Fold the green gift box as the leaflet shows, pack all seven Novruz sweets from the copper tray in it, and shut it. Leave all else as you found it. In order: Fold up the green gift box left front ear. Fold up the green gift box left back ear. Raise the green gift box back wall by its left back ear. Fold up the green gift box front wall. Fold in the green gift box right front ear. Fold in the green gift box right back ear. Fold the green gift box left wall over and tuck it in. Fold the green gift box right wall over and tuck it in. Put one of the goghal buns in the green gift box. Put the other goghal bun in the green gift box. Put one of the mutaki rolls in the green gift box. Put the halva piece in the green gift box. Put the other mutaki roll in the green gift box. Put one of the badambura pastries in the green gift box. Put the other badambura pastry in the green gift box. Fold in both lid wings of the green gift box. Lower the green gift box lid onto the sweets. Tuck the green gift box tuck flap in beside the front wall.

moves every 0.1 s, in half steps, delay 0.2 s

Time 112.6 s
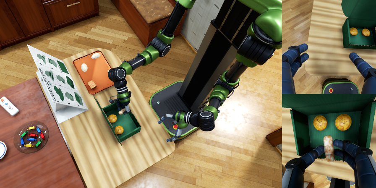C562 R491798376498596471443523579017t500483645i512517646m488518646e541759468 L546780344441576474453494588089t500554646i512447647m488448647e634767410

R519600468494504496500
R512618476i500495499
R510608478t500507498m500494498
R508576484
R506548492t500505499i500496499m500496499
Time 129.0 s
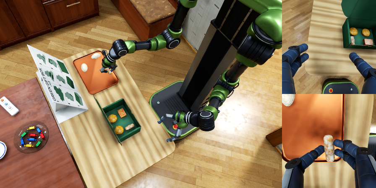C562 R462807453490598514582500557018t500483644i512518646m488518646e559767490 L546780344441576474453494588089t500554646i512447647m488448647e634767410

hold
R500498500
hold
R500498502
R500500502
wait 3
R519488466500474500500
R535480431500446500500
R546470405500426500500
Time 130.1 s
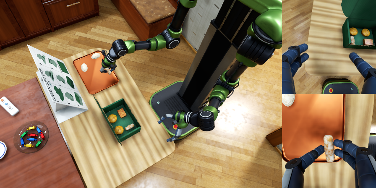C562 R462807452490598514582500557018t500483644i512518646m488518646e559767490 L546780344441576474453494588089t500554646i512447647m488448647e634767410

R548468397500420500500
R548468393498418500500
R548472391498416500500
R550476385498416500500
R552482379498418500500
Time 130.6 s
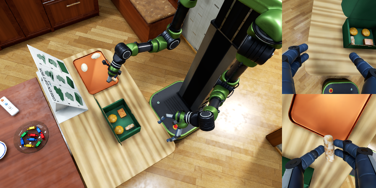C562 R471801432484598508542500591018t500483644i512518646m488518646e559766489 L546780344441576474453494588089t500554646i512447647m488448647e634767410

R556488367498428500500
R559494357500440498500
R565494345500450498500
R569494341498454498500
R567494349498456500500
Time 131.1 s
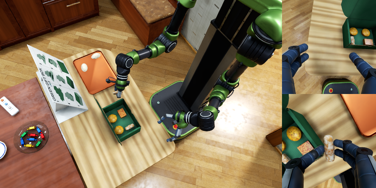C562 R481799405482598499491499600018t500483644i512518646m488518646e553765481 L546780344441576474453494588089t500554646i512447647m488448647e634767410

R558496367498458500500
R542506401498460500500
R527524435498464498500
R513564466498468498500
R506600484498474500500
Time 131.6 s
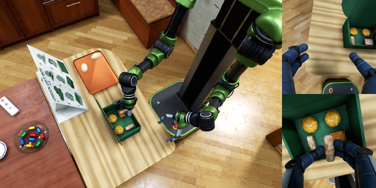C562 R493799376483598494461499592018t500483644i512518646m488518646e546760465 L546780344441576474453494588089t500554646i512447647m488448647e634767410

R500612494500484500500
R500602498500492500500
R500572498
R500546500t500504499i500496499m500496499
Rt500501500i500499500m500499500
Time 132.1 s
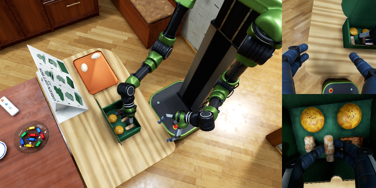C562 R494818372485599491448500585018t500483644i512518646m488518646e544758462 L546780344441576474453494588089t500554646i512447647m488448647e634767410

R502508502t500499500i500501500m500501500
Rt500498500i500502500m500503500
Rt500497500i500503500m500504500
Ri500503500
Ri500502500
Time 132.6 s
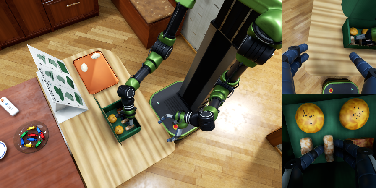C562 R494822372485598491448500585021t500481645i512519646m488519645e544757461 L546780344441576474453494588089t500554646i512447647m488448647e634767410

Rm500503501
R500494504
R502464504m500503501
R504426504m500503500
R504382506m500499500
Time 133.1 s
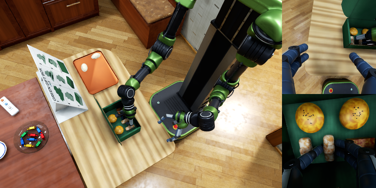C562 R494822372485599491448500585026t500479645i512522646m488522646e544758461 L546780344441576474453494588089t500554646i512447647m488448647e634767410

R502364512500502500500t500496500i500503500m500501500
R492390524500512500500m500502500
R477432538500524498500t500494500i500504500m500504500
R449474567500536496500t500495500i500504500m500504500
R424494595498544496500t500495500i500505500m500505500
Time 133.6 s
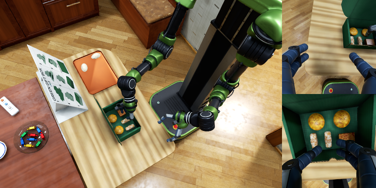C562 R493800375484598491451500587031t500476645i512524646m488524646e545758463 L546780344441576474453494588089t500554646i512447647m488448647e634767410

R402502622498548496500t500496500i500505500m500505500
R392502634498550498500t500496500i500505500m500505500
R390500636500552498500t500496500i500504500
R394498632500554498500t500496500i500504500m500504500
R398504626500560496500
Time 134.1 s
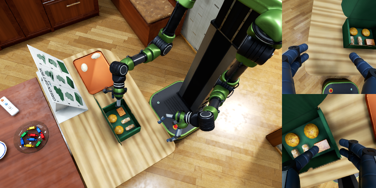C562 R476799396485599495481503598044t500469645i512530646m488530646e544761472 L546780344441576474453494588089t500554646i512447647m488448647e634767410

R400508622500564496500t500497500i500503500m500503500
R402512618500566496500
R406512616500568498500t500497500i500503500m500503500
R410512614500568498500
R412514614500568498500t500497500i500503500m500503500
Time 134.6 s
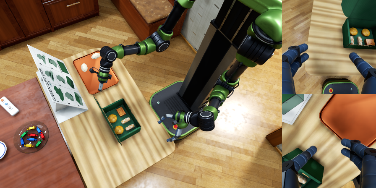C562 R454800423488599500526503597052t500465645i512534646m488534646e541762479 L546780344441576474453494588089t500554646i512447647m488448647e634767410

R410512614500568496500
R410510614500568496500t500497501i500503501m500503501
R408510614500568498500
R408516614500568498500t500497500i500503500m500503500
R406518614500568498500m500502500
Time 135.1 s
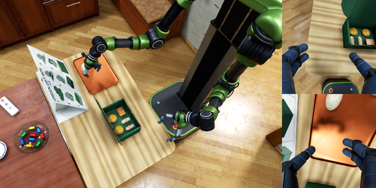C562 R435803447493600505569502572060t500461645i512538647m488538647e534760483 L546780344441576474453494588089t500554646i512447647m488448647e634767410

R410518606500566498500
R437512575500546498500
R469504541500524500500
hold
R500498502
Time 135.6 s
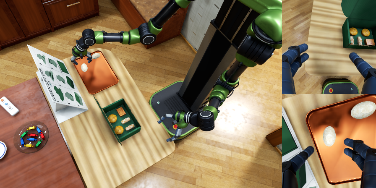C562 R418807468498600506593500536064t500459645i512540646m488540647e522754486 L546780344441576474453494588089t500554646i512447647m488448647e634767410

hold
hold
R502546500500494500500
R504586500500490500500t500504500i500496500m500496500
R508596500t500505500i500495500m500495500
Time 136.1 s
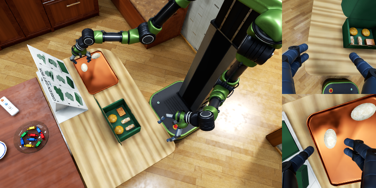C562 R417807469497600506594500535064t500459645i512540646m488540647e521754486 L546780344441576474453494588089t500554646i512447647m488448647e634767410

R506570500t500509500i500491500m500491500
R504538500500498502500t500502500i500498500m500498500
R502518500t500505499i500496499m500496499
Rt500505500i500495500m500495500
R502502502t500505500i500495500m500495500
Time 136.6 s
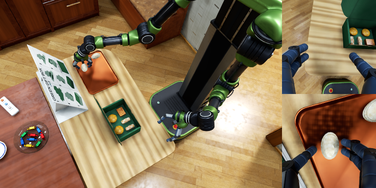C562 R418822469497600506592500539052t500465645i512534647m488534647e520753486 L546780344441576474453494588089t500554646i512447647m488448647e634767410

Rt500500501i500500501m500499501
Rt500503500i500498500m500497500
Rt500507499i500495499m500494499
Rt500509498i500493499m500492499
Rt500508498i500493499m500492499
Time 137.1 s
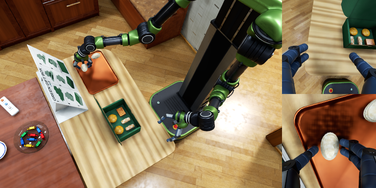C562 R418823469497600506592500539044t500470645i512530647m488531646e520753486 L546780344441576474453494588089t500554646i512447647m488448647e634767410

R502500500t500506498i500494499m500493499
Rt500502500i500497500m500497500
hold
Rt500502500
Rt500503500i500497500
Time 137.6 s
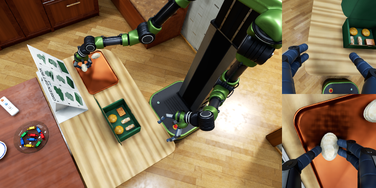C562 R418823469497600506592500539032t500476644i512525646m488525645e520753487 L546780344441576474453494588089t500554646i512447647m488448647e634767410

hold
R502498500i500496499m500497500
R502488500t500503499
R502476502
R504458498t500504499m500497500
R508444496
R512428490
R512422486i500496499
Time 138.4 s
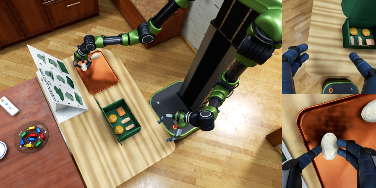C562 R418820469497600506592500539031t500477644i512524646m488524646e521754487 L546780344441576474453494588089t500554646i512447647m488448647e634767410

R510440488
R506466494
Rt500505499i500495499m500496499
Rt500506499i500494499m500495499
Rt500507499m500494499
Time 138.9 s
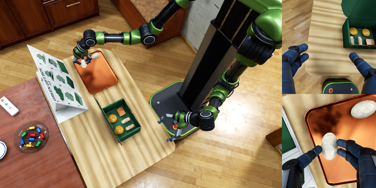C562 R420807467497600506592501539030t500477644i512524646m488524646e523755486 L546780344441576474453494588089t500554646i512447647m488448647e634767410

Ri500493499
R518494478500486500500t500507498
R547486437500462502500t500507498i500493498m500494498
R574482401502438502500i500493498
R590480378502426504500
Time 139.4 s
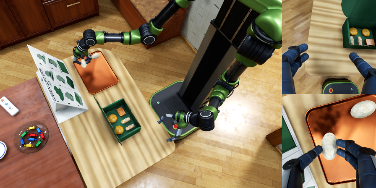C562 R420807466497600506591500540027t500478645i512523646m488523646e523755486 L546780344441576474453494588089t500554646i512447647m488448647e634767410

R592478372500422504500
R592478370500420504500
R592478372500420502500
R594480374500420502500
R596480374500420502500
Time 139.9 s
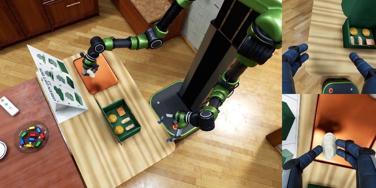C562 R436803442491600505561502579026t500478645i512522646m488522646e533759482 L546780344441576474453494588089t500554646i512447647m488448647e634767410

R598480374500420502500
R596480370500420502500
R594484368500422502500
R593486362500432502500
R599490358500450500500
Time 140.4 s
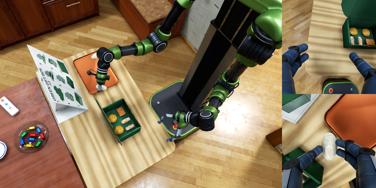C562 R456799415488599500507501600026t500479645i512522646m488522646e537760476 L546780344441576474453494588089t500554646i512447647m488448647e634767410

R605492356498464500500
R609494352498472500500
R603496360498476500500
R590496376500476500500
R570518403500474500500
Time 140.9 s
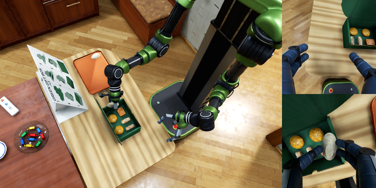C562 R476797385487599496470500596026t500479645i512522646m488522646e538757464 L546780344441576474453494588089t500554646i512447647m488448647e634767410

R549552429500468500500
R527582455498470502500
R510596478498478500500
R498586494
R496560502
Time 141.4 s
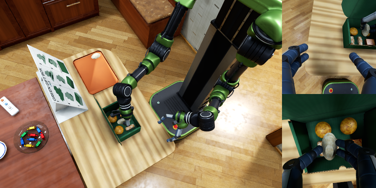C562 R490804364488599494452499588026t500479645i512522646m488522646e539752453 L546780344441576474453494588089t500554646i512447647m488448647e634767410

R498534504t500504499i500497499m500497499
Rt500499500i500499500m500499500
Rt500498500i500502500m500502500
Rt500497500i500503500m500503500
Rt500497500i500504500m500505500
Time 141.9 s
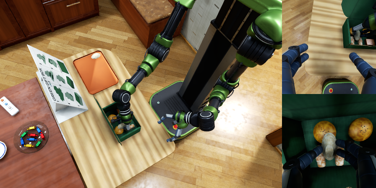C562 R490817363488599493448500585026t500478645i512522646m488522646e537751452 L546780344441576474453494588089t500554646i512447647m488448647e634767410

Rt500493500i500506500m500507500
Ri500506500
Rt500495500
hold
Rt500498501m500501501
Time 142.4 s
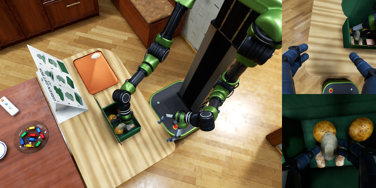C562 R490817363488599493448500585040t500471645i512528646m488528646e538751452 L546780344441576474453494588089t500554646i512447647m488448647e634767410

R502478502
R504442502
R500408512i500501500
R493390530
R477406560500502500500t500498500i500502501m500502500
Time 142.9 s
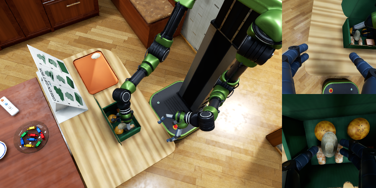C562 R490812363488599493448500585045t500468646i512530646m488531647e538751452 L546780344441576474453494588089t500554646i512447647m488448647e634767410

R464442591500504500500
R450476621502506498500t500497500i500503500m500504500
R439494641
R433500655502504498500t500496500i500504500m500504500
R431502663502504498500i500503500
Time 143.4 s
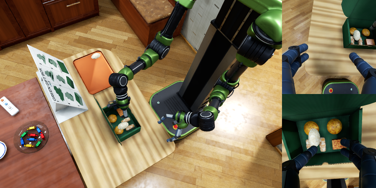C562 R484798379488599493450501586050t500466646i512533647m488533647e539755460 L546780344441576474453494588089t500554646i512447647m488448647e634767410

R433504663502506498500t500497500i500503500m500503500
R437506659502506498500
R441508655502506498500t500498500i500502500m500502500
R441508651502506498500
R439508649504508498500t500498500i500502500m500502500
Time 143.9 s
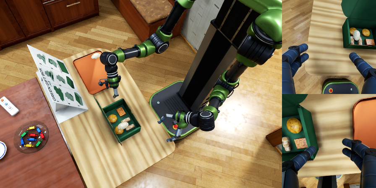C562 R470799412490599493453501588057t500462646i512537647m488537647e539760475 L546780344441576474453494588089t500554646i512447647m488448647e634767410

R441510645504508498500i500502500
R441514643504508498500t500498500i500503500m500502500
R439514643502506498500i500502500m500502500
R439514643502506498500t500498500i500502500m500503500
R439512645502508498500t500498500m500502500
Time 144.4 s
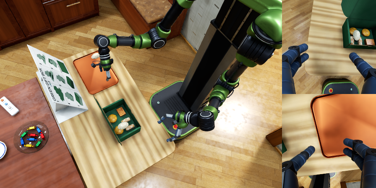C562 R457801443491599495457501590062t500460646i512539647m488539647e537761485 L546780344441576474453494588089t500554646i512447647m488448647e634767410

R441514647502508498500t500498500i500502500m500502500
R443516649504508498500t500498500
R445518649t500498500i500502500m500502500
R445518647504506498500i500502500
R454516619502506500500
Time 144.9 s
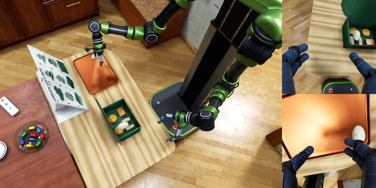C562 R444805474493600496462501593066t500458646i512541647m488541647e529758493 L546780344441576474453494588089t500554646i512447647m488448647e634767410

R473508573
hold
R500498508
hold
hold
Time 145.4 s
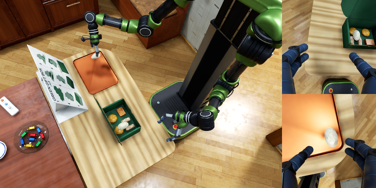C562 R437807493493600497465501594069t500457646i512543647m488542647e520754501 L546780344441576474453494588089t500554646i512447647m488448647e634767410

hold
hold
R502540496
R502576494
R500584496
R500560498t500504500i500496500m500496500
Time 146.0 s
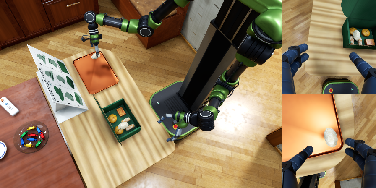C562 R437809493493600497465500594069t500457646i512543647m488542647e521754501 L546780344441576474453494588089t500554646i512447647m488448647e634767410

R500530496t500505500i500495500m500495500
R504512494t500509500i500491500m500491500
R504500492t500504500i500497500m500497500
R504500490t500504499i500496499m500497499
R502506492t500508498i500494499m500494499
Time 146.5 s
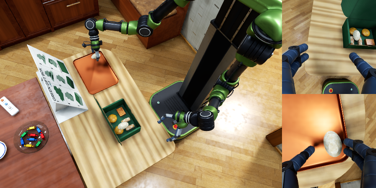C562 R437821492493600497465500594060t500461646i512538647m488538647e520753500 L546780344441576474453494588089t500554646i512447647m488448647e634767410

R502514496t500505500i500495500m500495500
R502514500t500504501i500496501m500496501
Rt500499501i500500501m500500501
Rt500504500i500497500m500497500
Rt500507498i500495499m500495499
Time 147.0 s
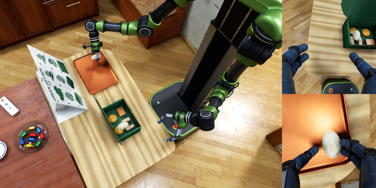C562 R437823491493600497465500594045t500469645i512531646m488532646e520753500 L546780344441576474453494588089t500554646i512447647m488448647e634767410

Rt500509498i500493499m500493499
Rt500508498i500493499m500492499
Rt500506499i500494499m500493500
Rt500502500i500497500m500496500
Rt500502500
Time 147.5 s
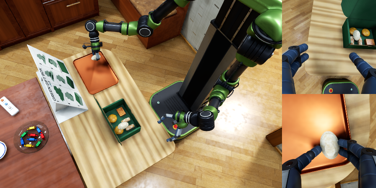C562 R437823491493600498465500594033t500476644i512526646m488527646e519753500 L546780344441576474453494588089t500554646i512447647m488448647e634767410

Rt500503500m500496500
hold
R502498500i500497500
R502490498i500496499
R504476498t500504499m500495499
R504458496
R506444494
R508430490
R512424486
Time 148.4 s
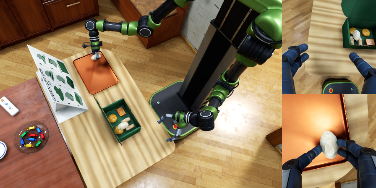C562 R437820491493600497465500594030t500477645i512524646m488525646e520754500 L546780344441576474453494588089t500554646i512447647m488448647e634767410

R510440488
hold
hold
Rt500505499i500496500m500496500
Rt500506498i500496499m500495499
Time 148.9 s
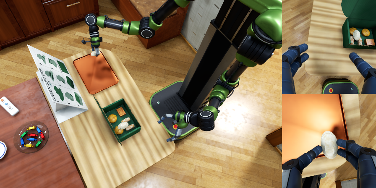C562 R438807488493600497465500594030t500477645i512524646m488525646e522755499 L546780344441576474453494588089t500554646i512447647m488448647e634767410

Rt500507498i500495499m500494499
R512492474t500507498i500494498m500493498
R529484429500496502500
R548478387498494502500i500494499
R559478363498492502500
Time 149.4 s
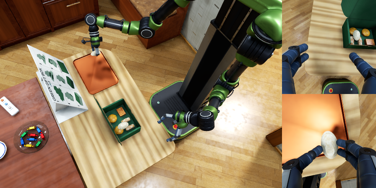C562 R439807488493600497465500594028t500479644i512523646m488524646e522755499 L546780344441576474453494588089t500554646i512447647m488448647e634767410

R563480355498490502500i500495499
R563480355498490502500
R563482357498490504500
R563484359498492502500
R561484357496492502500
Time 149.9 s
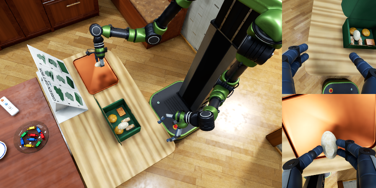C562 R449803461492600497460500591027t500479644i512523646m488523646e532759490 L546780344441576474453494588089t500554646i512447647m488448647e634767410

R561484357496492502500
R561486355496492504500
R561486355498490504500
R563488351498492502500
R563488347498492502500
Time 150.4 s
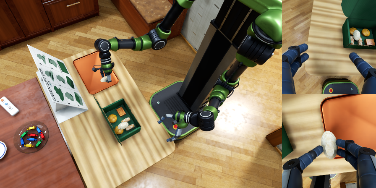C562 R462800430490599495454500589026t500479644i512522646m488523646e537761482 L546780344441576474453494588089t500554646i512447647m488448647e634767410

R569490339
R577492329
R575492337496498500500
R565494361
R538516411498498502500
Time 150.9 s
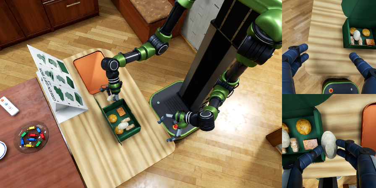C562 R475798397489599495450499587026t500479644i512522646m488523646e538758469 L546780344441576474453494588089t500554646i512447647m488448647e634767410

R509554466498496502500
R488584502
R484596512
R490582506
R496560502
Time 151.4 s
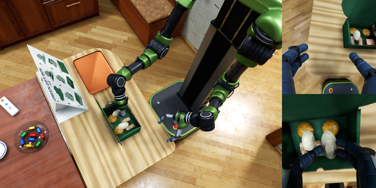C562 R482805379488599494448499586026t500479644i512522646m488523646e538755461 L546780344441576474453494588089t500554646i512447647m488448647e634767410

R500534500t500503499i500497499m500497499
Rt500499500i500499500m500499500
Rt500498500i500502500m500502500
Rt500497500i500503500m500503500
Rt500497500i500505500m500505500
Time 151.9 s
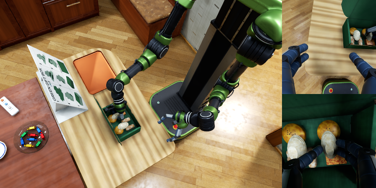C562 R480817379488599493448500585027t500479644i512522646m488523646e537755461 L546780344441576474453494588089t500554646i512447647m488448647e634767410

Rt500493500i500506500m500506500
Rt500493501i500505500
hold
Rt500497501i500502500
hold
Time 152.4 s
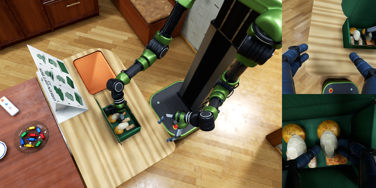C562 R480817379488599493448500585040t500472645i512528646m488529646e537755461 L546780344441576474453494588089t500554646i512447647m488448647e634767410

R500480502t500499500
R500448504
R506414500
R518390490
R524400486
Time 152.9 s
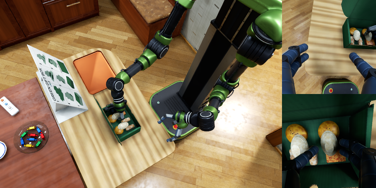C562 R480813379488599493448500585044t500469645i512530646m488530646e537755461 L546780344441576474453494588089t500554646i512447647m488448647e634767410

R518434488
hold
hold
hold
hold
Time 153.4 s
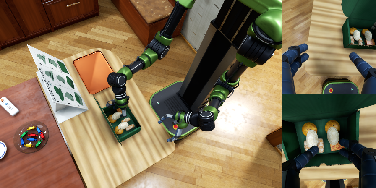C562 R483798377488599493448500585044t500469645i512530646m488530646e538755460 L546780344441576474453494588089t500554646i512447647m488448647e634767410

R510484524488498516500 L452486509496506500500
R519466546479498532500 L402476516490514498500t500495500i500503500m500503500
R519454560471500547500 L364470517486518498500t500497500m500502500
R505444560471498549500t500496500i500504500m500504500 L356472515486520498500t500496500m500503500
R481436552475486546500 L358478507486520498500t500489500i500509500m500509500
